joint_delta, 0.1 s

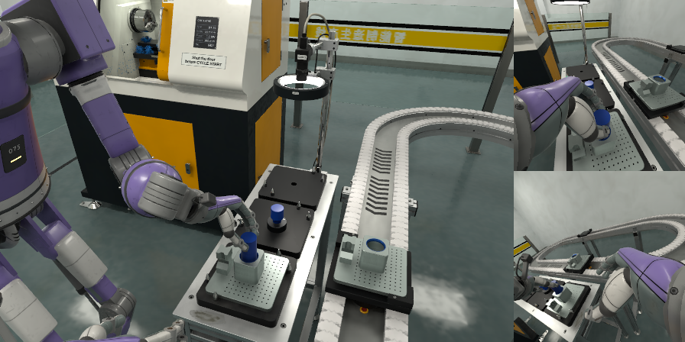R joints 125 68 -138 100 -165 -24 -54, 481 -200 960, -13 81 -57, 99 16 0, 70, tips 15 4 124, 24 89 126, 6 89 125, -10 40 66. L joints 43 -1 -38 97 -39 -111 121, 511 100 874, 52 2 -85, 0 -100 -2, 27, tips 15 -24 124, 23 -66 125, 6 -66 125, -10 -43 56. Torso joints 460. Camera 725 -436 1396, -29 80 -52, 94 34 0

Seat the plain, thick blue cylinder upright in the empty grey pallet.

R500500500500500500500499t500500500i500499500m500500500r500500500 L496500500492499509507485t501474492i498511497m500513495r500500500
